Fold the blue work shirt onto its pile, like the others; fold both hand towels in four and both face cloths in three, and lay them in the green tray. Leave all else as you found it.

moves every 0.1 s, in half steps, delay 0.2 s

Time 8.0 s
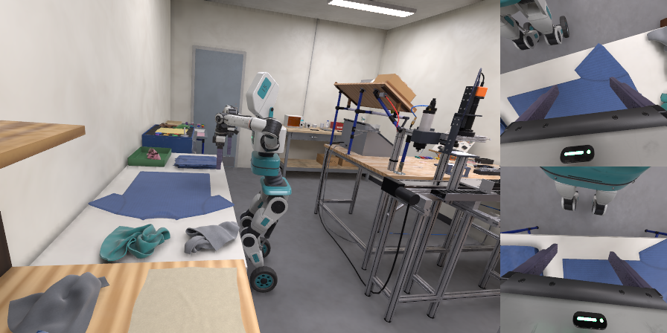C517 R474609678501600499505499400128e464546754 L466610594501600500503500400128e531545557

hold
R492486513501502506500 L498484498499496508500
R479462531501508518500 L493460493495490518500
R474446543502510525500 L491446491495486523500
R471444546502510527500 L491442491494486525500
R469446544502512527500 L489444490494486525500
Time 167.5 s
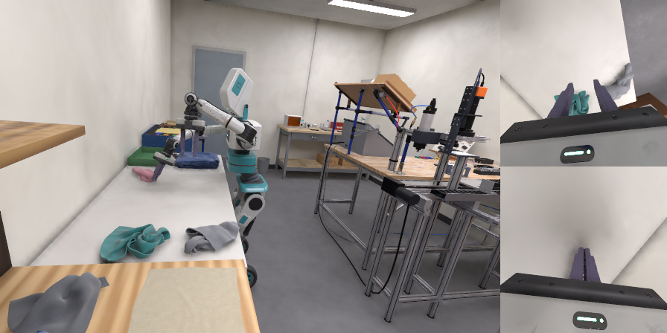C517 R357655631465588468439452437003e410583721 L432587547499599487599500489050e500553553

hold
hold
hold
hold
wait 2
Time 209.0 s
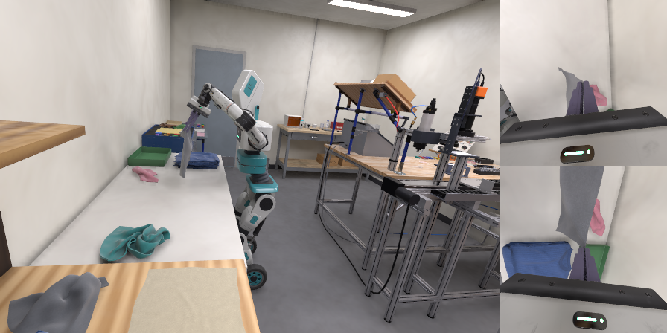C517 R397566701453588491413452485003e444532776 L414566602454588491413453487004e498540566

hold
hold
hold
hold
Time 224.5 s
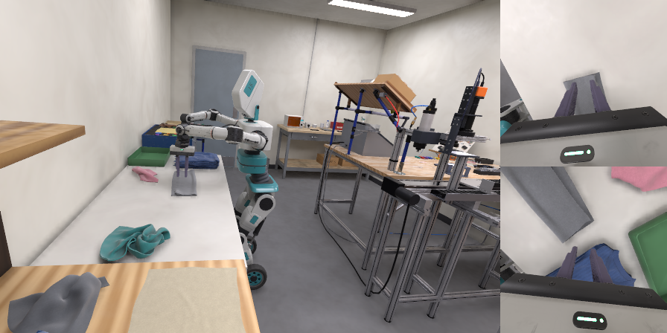C517 R389629710499600500413499550032e431557772 L414630588500600498400500492032e485558564

hold
L500500498
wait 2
R499504482500492500494 L494504513500500500494
R497506463500484500500 L488510529
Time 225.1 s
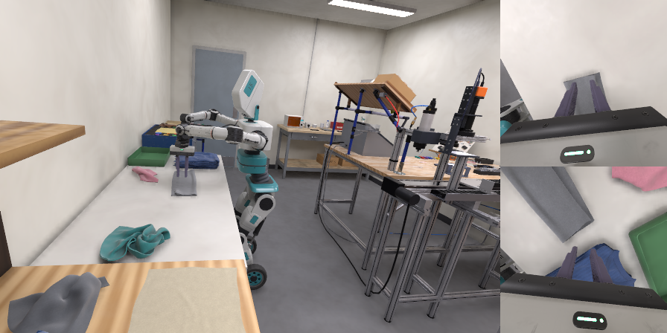C517 R389629710499600500413499550032e431557772 L414630588501600498400500492032e485558564

R495512449500478500500 L480516540500498500500
R494518441500472500500 L477518547500496500500
R497522439500470500500 L479524547500496500500
R498528441500470502500 L480528544502496500500e468502524
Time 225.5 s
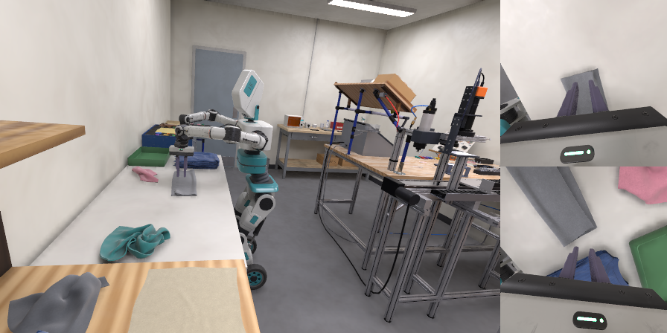C517 R388631701499600500407499538026e428559763 L411632595501600498400500491026e479559567

R498532445498470502500 L480532540502496500500
R496534447498470500500 L480534538
R495536451500470500500 L483538534500496500500
R497540453500472502500 L484540528
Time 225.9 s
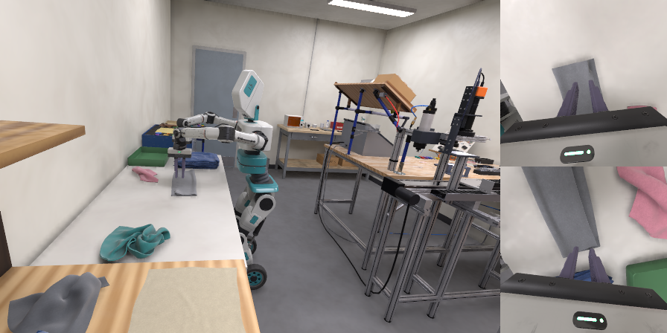C517 R388637688499600500401500515026e426564751 L406639604501600499401501488026e472560573

R498542455498478502500 L486542524500498502500
R498546457498484502500 L485544522
R498554461500492500500 L487550518
R499558465 L489552517e482520516
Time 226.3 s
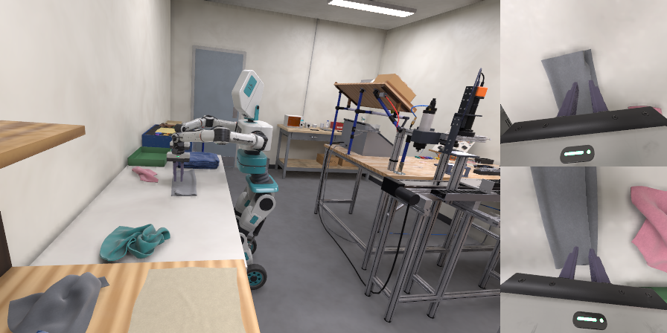C517 R387646677499600499400499496026e425570741 L403648611501600499401501486026e467564576

R498548475 L492544511e486516512
R498532486 L497530506e493514505
R499516494 L500514502e498506502
hold
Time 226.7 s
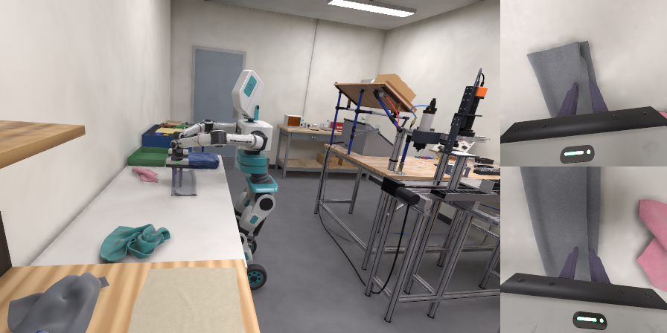C517 R387657671500600500400500493026e426576734 L401658614501600499401500486026e464568579

R500500500
L500500500
hold
hold
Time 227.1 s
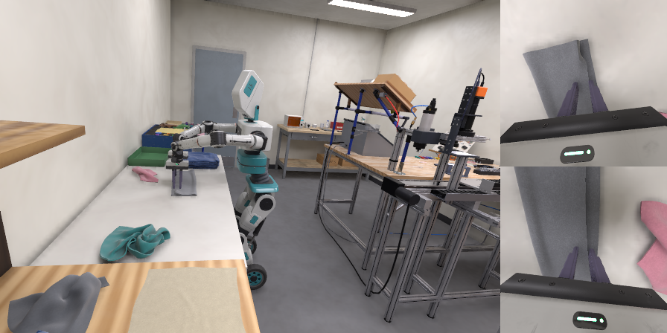C517 R387659670499600499400499494026e426577733 L401659614500600499401500486026e463568579

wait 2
R500502500 L498502500
L494502499
R500504500 L494504499
R500504500
R500504500 L500504500
R500504500
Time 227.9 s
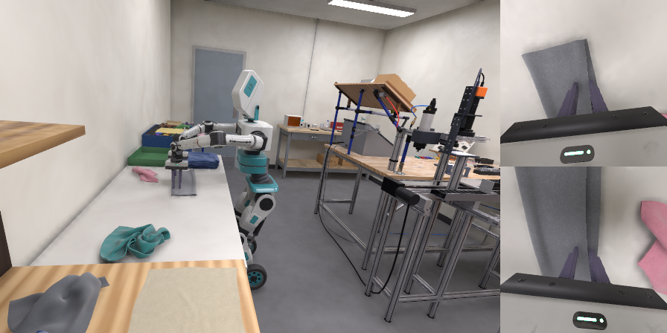C517 R387659670499600499400499494026e426577733 L400660613500600499401500486026e463569580

R500506500 L500504500
hold
hold
hold
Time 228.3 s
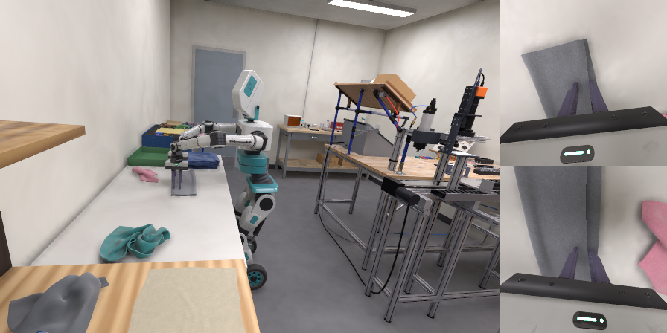C517 R387660670499600499400499494026e426577733 L400660614500600499401500486026e463569580

hold
R500504500500500500490 L500504500500498500490
R500504500500500500490 L500504500500498500490
R500504500500500500490 L500504500500500500490
L500504500500500500490
R500504500500500500490 L498504500500500500492
R500504500500500500491 L498504500500500500492
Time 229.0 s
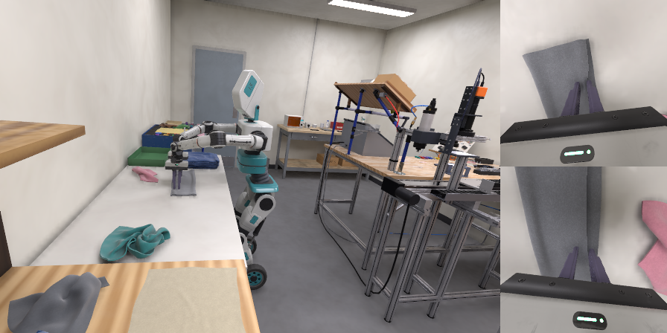C517 R387660670499600499400499494017e426577733 L400660614500600499401500485017e463569580

R500504500500500500491 L500504500500500500493
R500504500500500500494 L500504500500500498495
hold
hold
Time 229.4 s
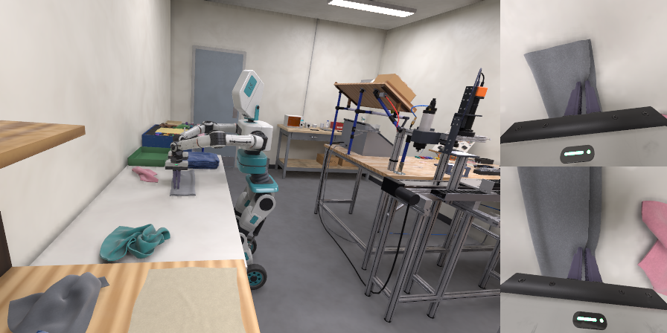C517 R387660670499600499400499494005e426577734 L400660614500600499401500485009e463569580

hold
hold
hold
hold
hold
hold
hold
L500504498
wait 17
R498506502
hold
R500504502
L500506498500500500500
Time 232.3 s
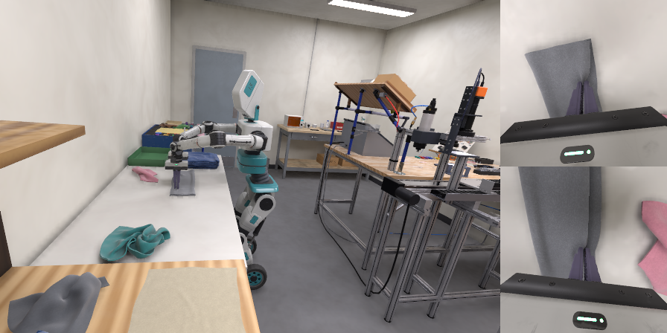C517 R387660670499600499400499493005e426577734 L400660614501600499401501485005e463569580

hold
L500504498
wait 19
R502494502 L502494500
R504482503 L506482501
R508468501 L510468501
R512458502502500500495 L512460502
